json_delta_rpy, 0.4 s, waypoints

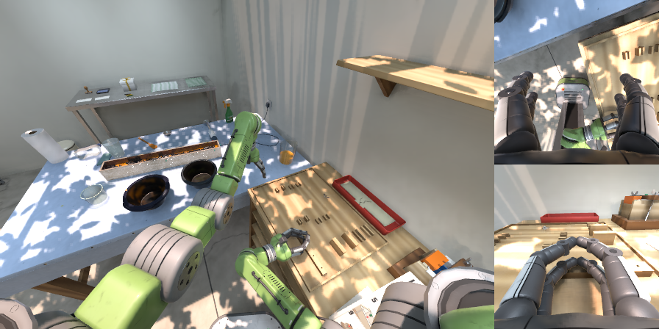R 389 -253 56, 34 -94 -8, -94 -34 0, 0, tips 19 -6 147, 18 6 147, -18 7 146, -18 -6 146. L 635 -37 188, 0 0 -100, 0 -100 0, 126, tips 18 74 147, 18 -74 147, -18 -74 147, -18 74 147. Base. Camera 117 -5 733, 73 -4 -68, -6 -100 0

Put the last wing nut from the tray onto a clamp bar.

{"right": {"position": {"x": 3.2, "y": -2.6, "z": 19.1}, "rotation": {"roll": 7.0, "pitch": 3.8, "yaw": 1.3}, "thumb": {"thumb_x": 0.0, "thumb_y": 4.7, "thumb_z": -1.9}, "index": {"index_x": 0.0, "index_y": -7.1, "index_z": -2.8}, "middle": {"middle_x": 0.0, "middle_y": -4.0, "middle_z": -1.7}, "ring": {"ring_x": 0.0, "ring_y": 3.7, "ring_z": -1.4}}, "left": {"position": {"x": -0.2, "y": -0.1, "z": 0.0}, "rotation": {"roll": 0.0, "pitch": -0.1, "yaw": 0.0}}}
